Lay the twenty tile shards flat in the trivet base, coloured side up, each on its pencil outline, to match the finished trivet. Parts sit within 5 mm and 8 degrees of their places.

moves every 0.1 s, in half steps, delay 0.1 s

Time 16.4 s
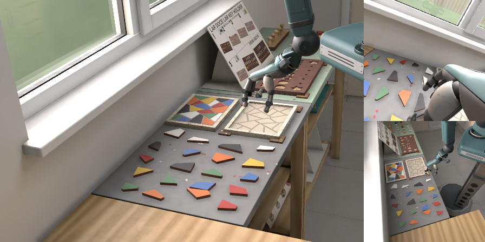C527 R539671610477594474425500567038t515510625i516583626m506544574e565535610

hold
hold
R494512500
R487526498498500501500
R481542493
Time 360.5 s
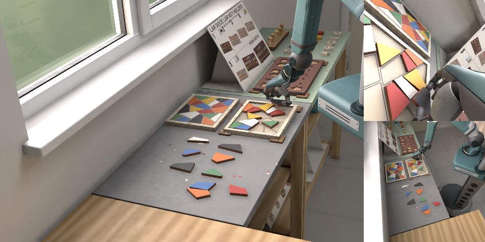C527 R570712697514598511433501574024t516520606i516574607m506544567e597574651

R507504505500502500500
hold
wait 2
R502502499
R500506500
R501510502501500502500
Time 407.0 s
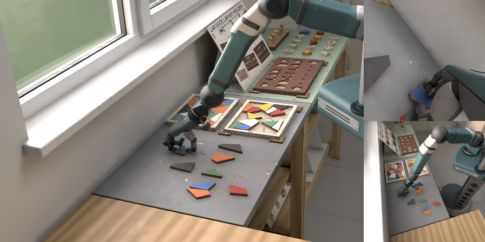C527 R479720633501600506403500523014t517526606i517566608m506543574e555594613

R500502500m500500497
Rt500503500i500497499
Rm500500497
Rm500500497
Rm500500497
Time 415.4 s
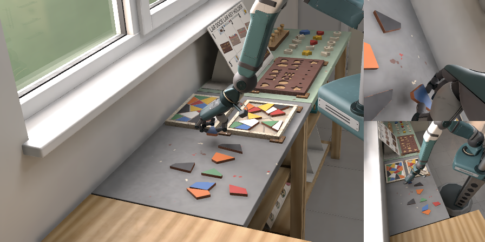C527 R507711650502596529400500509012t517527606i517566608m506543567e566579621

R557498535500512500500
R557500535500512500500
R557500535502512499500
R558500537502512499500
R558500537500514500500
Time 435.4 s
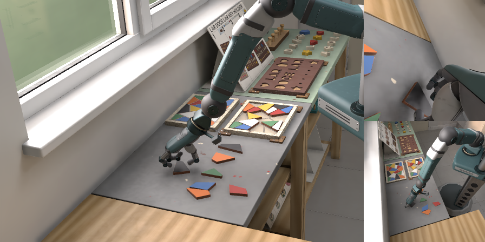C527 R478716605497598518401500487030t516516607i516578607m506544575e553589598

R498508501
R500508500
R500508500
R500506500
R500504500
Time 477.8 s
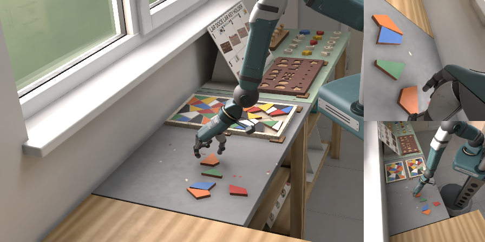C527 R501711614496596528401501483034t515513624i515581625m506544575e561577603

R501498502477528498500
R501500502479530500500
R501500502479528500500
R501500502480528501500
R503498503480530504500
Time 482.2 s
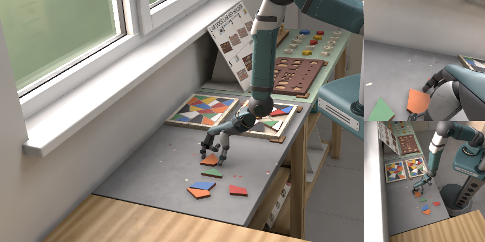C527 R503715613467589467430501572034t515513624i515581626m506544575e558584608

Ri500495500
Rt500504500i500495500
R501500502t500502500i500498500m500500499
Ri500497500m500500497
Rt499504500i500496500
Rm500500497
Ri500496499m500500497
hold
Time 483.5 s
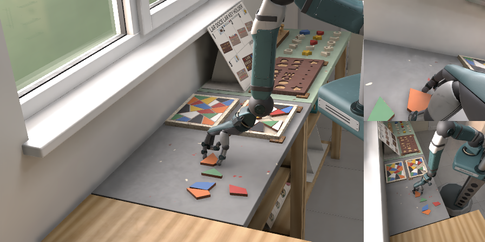C527 R503715613468589467430501571029t516516625i515576625m506544570e558583608

R498500501506494495500
R500498500503496497500
R501496502
R501494502
R500494500
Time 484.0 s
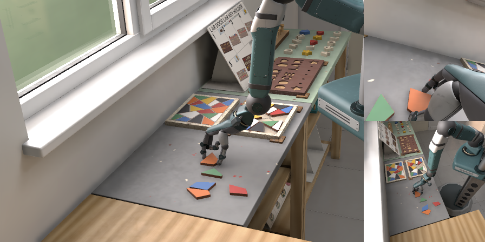C527 R503715613472591469426501568029t515516625i515576625m506544570e559582608

R500496500
hold
hold
R500496500
R500492500
R500490500
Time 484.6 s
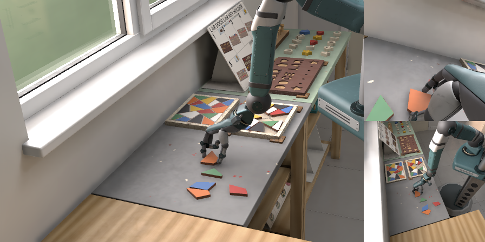C527 R503714613472591469427501568029t515516625i515576625m506544570e559581607

R500488500
hold
Rt501504499
hold
hold
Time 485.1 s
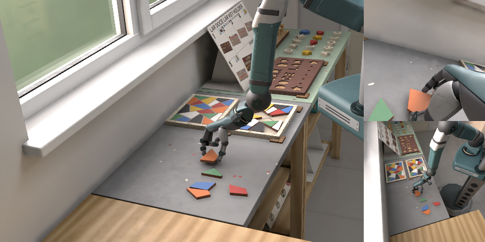C527 R503712613472591469427500568029t515516625i515576625m506544570e560580607

R501492502
R501486502
R507484505500502500500
R513484512500504500500
R520486517500504500500
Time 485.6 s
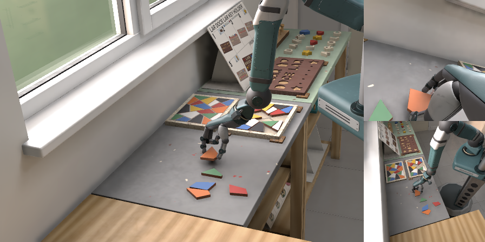C527 R504710613472591469427500568029t515516624i515576625m506544570e561577607

R524490522500506500500
R528494526500508500500
R532496531499510498500
R536496535499510498500
R540496540500512500500
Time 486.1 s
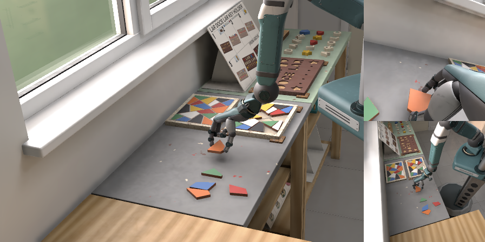C527 R511707620470591471432501573029t515516624i515576625m506544570e565574611

R543498540500512500500
R544498541499512498500
R545498543499514498500
R546498544500514500500
R546498544500514500500
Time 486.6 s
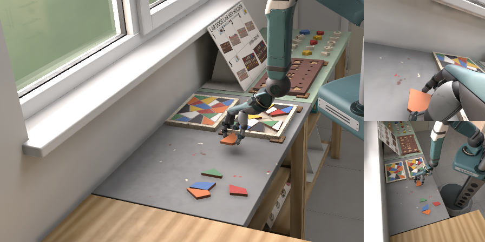C527 R522706630468591474441502581029t515516624i515576625m506544570e569572618

R545500543499516498500
R545500543499516498500
R546498544500516500500
R546498544500516500500
R545500543499516498500
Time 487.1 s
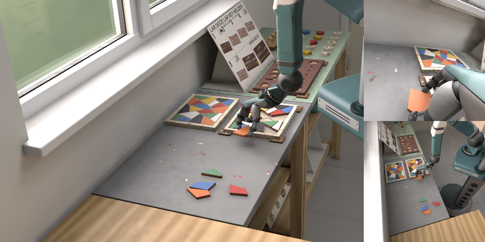C527 R534706642464591478453503588029t515516624i515576625m506544570e574571626

R544500544499516498500
R546502544502516499500
R548502543500516500500
R547500542499516498500
R545500543499516498500
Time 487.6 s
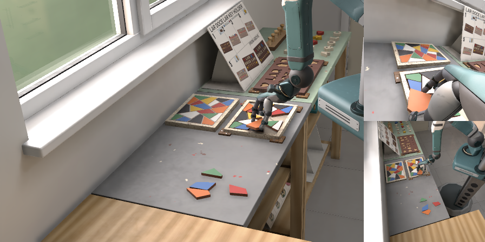C527 R546706653462591483467503594028t515516624i515576625m506544570e580571634

R546500544500518500500
R545500543500516500500
R543502540500516500500
R540502537499514498500
R537500534499514498500
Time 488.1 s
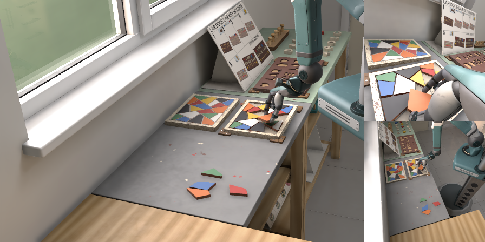C527 R557706664460591489482504598028t515516624i515576625m506544570e588571641

R533500532500512500500
R529502528500510500500
R525502523500508500500
R521502519500506500500
R515506514500504500500
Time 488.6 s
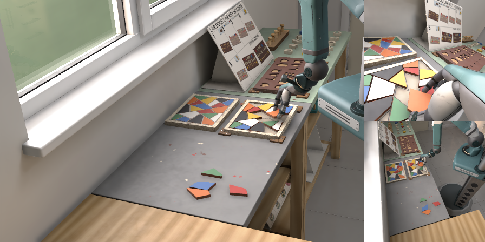C527 R565707672459591493493505600028t515516624i515576625m506544570e593571646

R511508509500504500500
hold
hold
hold
R501502502503500500500
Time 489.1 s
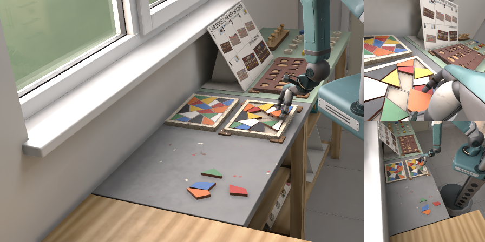C527 R568708674459591494496505600028t515516624i515576625m506544570e594572647

R501506502503502503500
R503510500503502503500
R500508500
R500504500501500502500
hold
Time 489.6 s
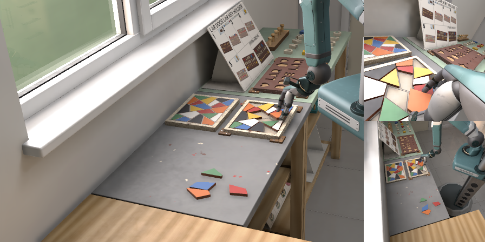C527 R568710674457590496496503600028t515516624i515576625m506544570e594575649

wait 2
R501500502t501507499i501493499
R501502502t501509499i501491499
Rt500503500i500497500
Rt500498500i500502500
Rt500496500i500504500
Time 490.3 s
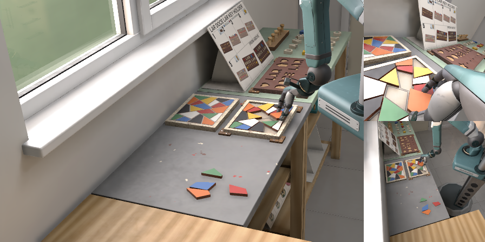C527 R568710674457590496497503600028t515516624i515576625m506544570e593576650

Rt500494500i500506500
Rt500493500i500508500m500500502
Rt500495500i500506500m500500503
Ri500503500m500500504
hold
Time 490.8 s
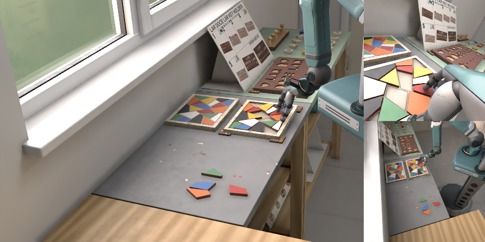C527 R568710674457590496497503600040t515509624i515585625m506543572e593576650

hold
Rm500500501
hold
R500498500
R500492500
R500486500
R500478500
R498472501
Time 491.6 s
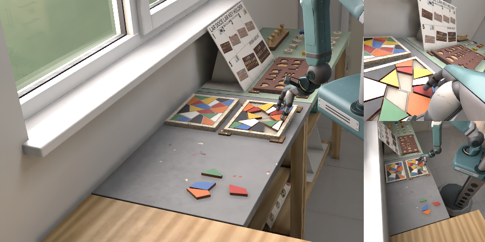C527 R568709674457590496497503600041t515508624i515585625m506543574e594574649

R500472500
R500474500
R500482500
R500490500
hold
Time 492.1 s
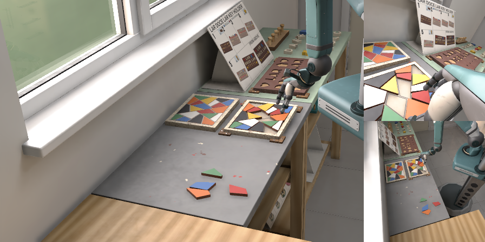C527 R568702674457590496497503600041t515508624i515585625m506543574e597567644

hold
hold
R492498491500496500500t500512500i500488500
R484496482502492499500
R479496473503484495500t500507500i500493500
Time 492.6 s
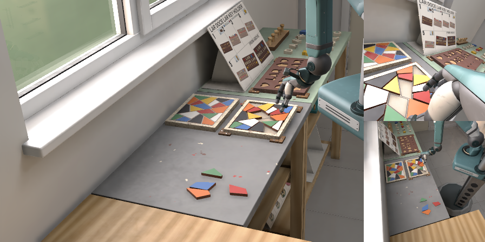C527 R567701673457590496495502600033t515513624i515579625m506543574e597567643

R475498468506480492500t500509499i501492499m500500499
R470500465508474491500t500501500i500498500m500500501
R466500461509470489500t500502500i500498500m500500501
R465498459511470491500t501506499i501492499m500500499
R467498459511470491500t501520496i502479495m500500497
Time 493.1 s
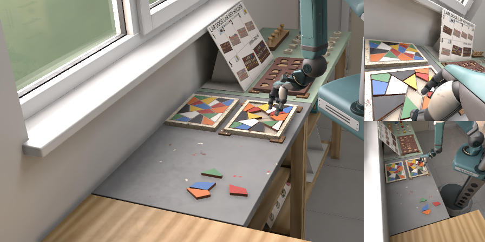C527 R560701664467594493472497596022t515521624i515572625m506543575e592566639

R466498458511468488500t500504499i500495499m500500499
R465498456512468490500t499494501i499508501m500500501
R466500455511468491500
R466500455511468491500
R466498458512468492500
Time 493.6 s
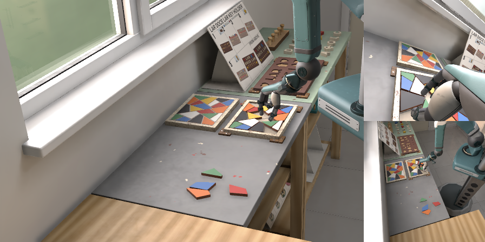C527 R551701653478597495444491583019t515523624i515571625m506543574e586565632

R466498458512468492500
R465498456512468492500
R466500455512468492500
R466500455512468492500
R466500455513468494500
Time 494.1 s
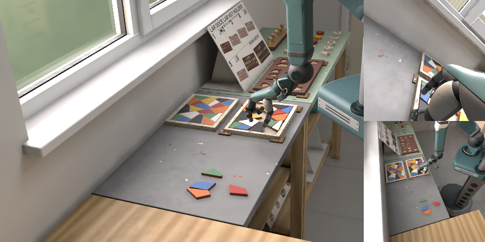C527 R543701642487599502422488561022t515521624i515572625m506543574e580564625

R466500455513468494500
R466500455513468494500
R468500457513470494500
R468500457515470495500
R468500454515468495500
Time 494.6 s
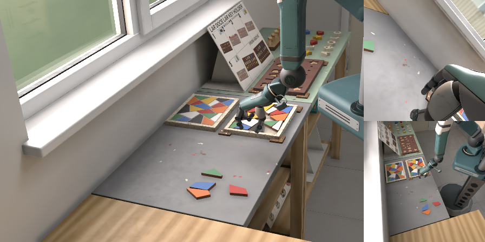C527 R534701631491599512407487533022t515521624i515572625m506543574e575564616

R468500454515468495500
R468500454515468495500
R467502452515468495500
R467502452514470498500
R468502451514470498500
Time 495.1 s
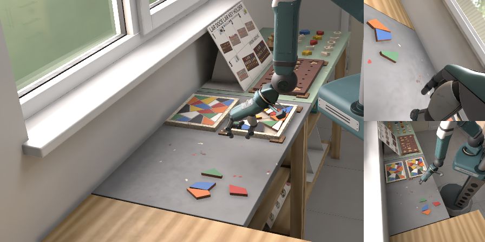C527 R525701620490597524401489502022t515521624i515572625m506543574e572565608

R468502451516468497500
R467502452517468498500
R468504454517470498500
R469504452517470498500
R469506452517470498500
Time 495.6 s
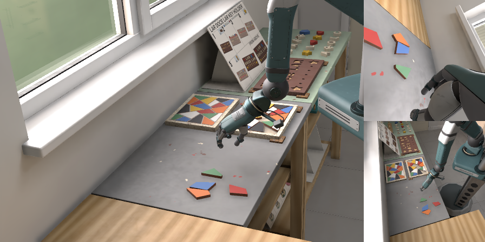C527 R516702608483592535404493472022t515521624i515572625m506543574e568567600

R467506452517470501500
R468508451517470501500
R468512451516472500500
R471522454513476499500
R476532460508482501500
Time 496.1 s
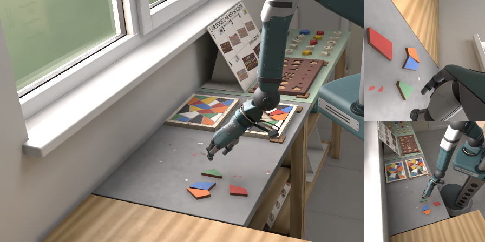C527 R507704596473586544416501446022t515521624i515572625m506543574e564570592

R485536473504490502500
R492534488
R499520496
hold
R502500499
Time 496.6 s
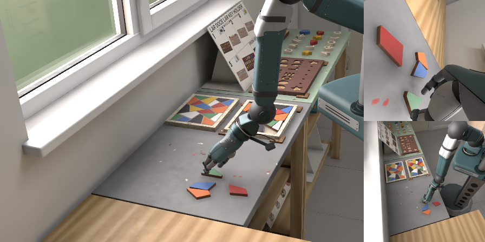C527 R504712592469584544420502441022t515521624i515572625m506543574e559578589

hold
hold
R502504499
R502508499
R500510500
R500512500
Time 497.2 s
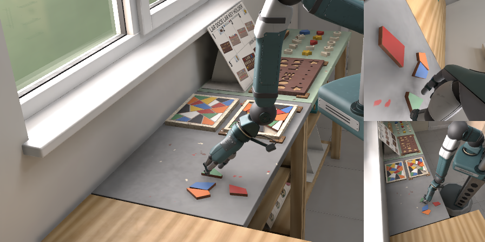C527 R504713592469584544420502441022t515521624i515572625m506543574e558579589

R500510500
R500506500
R498502501496504498500
R495498504492510494500
R494498505486516491500
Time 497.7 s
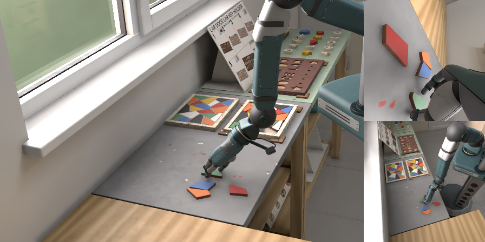C527 R504715592470585543419501442022t515521624i515572625m506543574e557581589

R492498507484520490500
R491498508481522490500
R489498509481524490500
R491498511482524492500
R491498511481526493500
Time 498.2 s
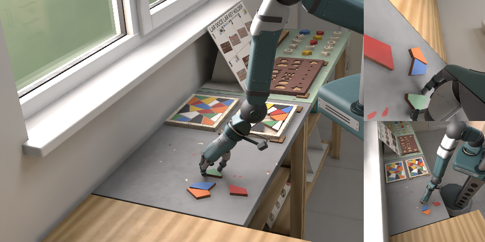C527 R502715593486593534409501458022t515521624i515572625m506543574e558579591

R491498511482526494500
R492498512482526494500
R495500512483526496500
R493500514483526499500
R493500514483526499500
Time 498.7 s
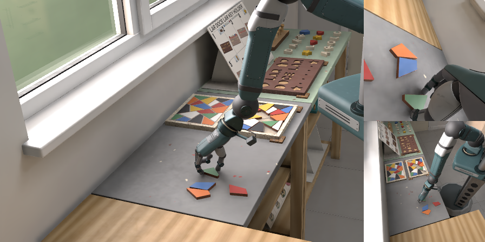C527 R501715596497598519402501481022t515521624i515572625m506543574e558579594

R496500514483526499500
R499502514482528500500
R499502514483528502500
R499500514483526502500
R499498514483526502500
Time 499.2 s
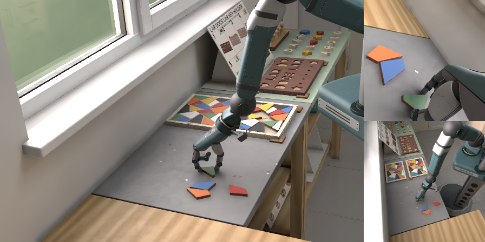C527 R500715599500600502400500507022t515521624i515572625m506543574e558580597

R500498516483526502500
R500500516484526503500
R502500514483526504500
R503500513483526504500
R505500515484526506500
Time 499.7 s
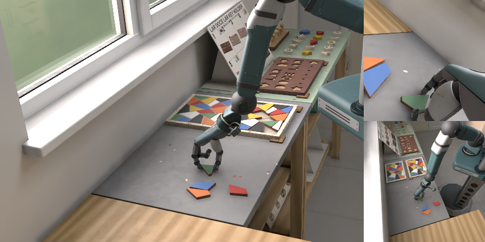C527 R499715602496599487405501531022t515521624i515572625m506543574e558580599

R505500515482526507500
R505500515484526509500
R506500513482526510500
R509500513484526512500
R509502513484524512500
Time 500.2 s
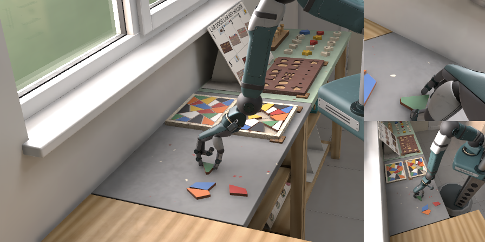C527 R500715604484595473416501554022t515521624i515572625m506543574e558581602

R510502512484524512500
R512502511483524514500
R511502509483522514500
R509502508486518512500
R508502506492512509500
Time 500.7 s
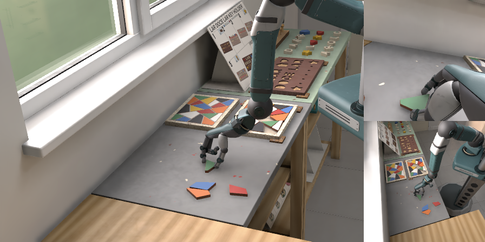C527 R502715607466587464430502571022t515521624i515572625m506543574e557584605

R508502506495508507500
hold
hold
hold
hold
R500494500
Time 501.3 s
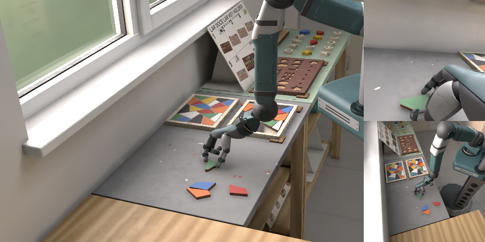C527 R503715608459583462434502575022t515521624i515572625m506543574e557585606

R500490500t501501500
R502486499
R502486499t500503500i500497500
R499490498505496496500t501509499i501493499m500500499
R497494500509490489500t500502500i500497500m500500501
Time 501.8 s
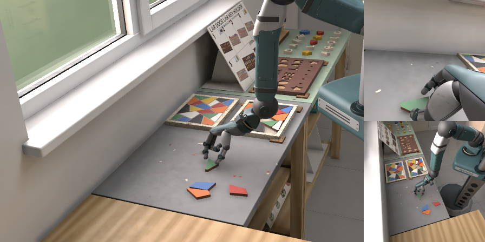C527 R503712608460584463434502575019t515523624i515571625m506543574e558583605

R496494501514484485500t501510498i501491498m500500499
R496494501518480484500t499498501i499502501m500500501
R496494501518476484500t500508499i501493499m500500499
R497496500518476484500t499495501i499505501m500500501
R496496501519474486500
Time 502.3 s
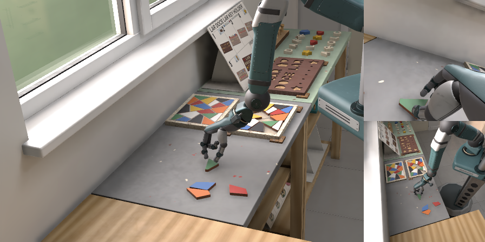C527 R503711608478593470422502562009t516530624i516565625m506543574e560578605

R496498501519472486500i499505501
R497498500519472489500
R496498498518472490500
R496498498519472491500
R499498498519472491500
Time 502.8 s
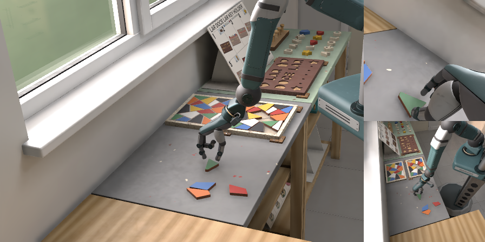C527 R503711609495599484409502540016t515525624i515569625m506543574e561576604

R499500498519472494500
R499500498519470494500
R499500498519470494500
R499500498519472497500
R500502497520472499500
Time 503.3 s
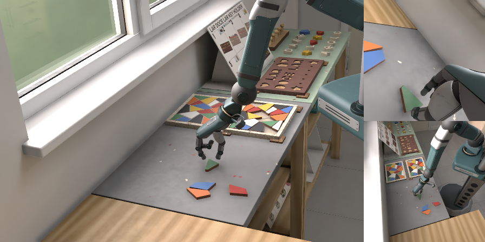C527 R502711609503600503401502514016t515525624i515569625m506543574e562576602

R500502497520472499500
R502502499516478500500
R500502500511484501500
hold
R500500500502498499500
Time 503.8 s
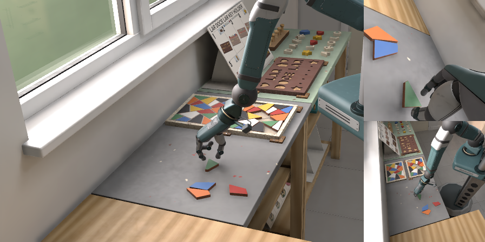C527 R502712610501598517400502494016t515525624i515569625m506543574e561576601

hold
R500498500500500500500
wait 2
R500504500
R500510500
R502512499
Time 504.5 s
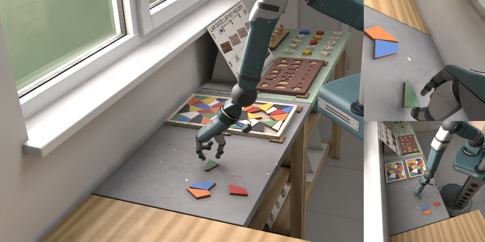C527 R502712610501598518400502493016t515525624i515569625m506543574e561576601

R502512499
R502510499
R500506500
R502502499496504501500
R502500496492510499500
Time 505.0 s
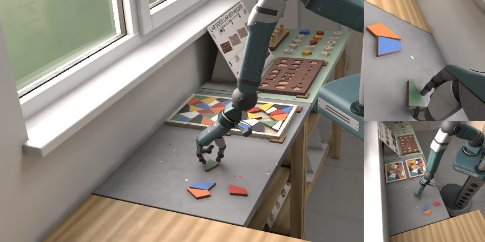C527 R502715609501598518400502493016t515525624i515569625m506543574e560579601

R503500495487516501500
R505500493484522503500
R506500492481524503500
R506500492481524503500
R505500490481526503500
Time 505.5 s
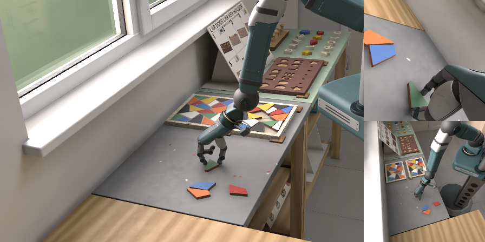C527 R503715607502600505400501510017t515525624i515569625m506543574e560578601

R505500490481526503500
R505500490481526503500
R505500490480526504500
R504500489481524506500
R504500489482524507500
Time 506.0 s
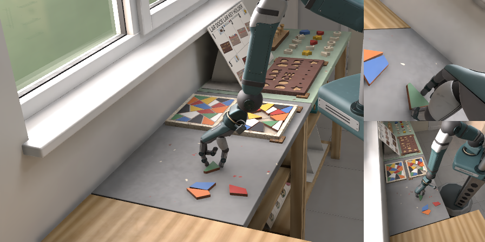C527 R504715604497599486406502534017t515525624i515569625m506543574e560578601

R504500489481524509500
R504500489481524509500
R504500489481524511500
R502500490481524511500
R501502492481522511500
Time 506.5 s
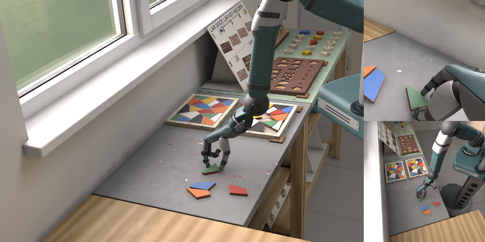C527 R505715600484594471416503554017t515525624i515569625m506543574e559580600

R501502492482520513500
R501502492482520516500
R500502494483518514500
R499502496488512510500
R497502497492508507500
